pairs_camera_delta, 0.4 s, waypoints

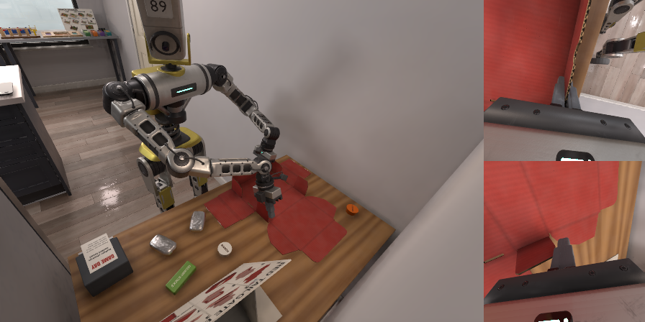R 117 212 888, 21 93 29, 59 11 -80, 0. L 88 48 1154, -26 87 42, -64 -48 59, 3. Base. Camera 1567, 8 -79 -61

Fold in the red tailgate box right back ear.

R: position x=-27 y=-42 z=+14 rotation rx=+1.4 ry=-1.6 rz=+1.1 grip=+1 | L: position x=-2 y=+5 z=+4 rotation rx=+0.5 ry=+0.2 rz=+0.1 grip=-3 | base forward=+0 left=+0 turn_left=+0.0
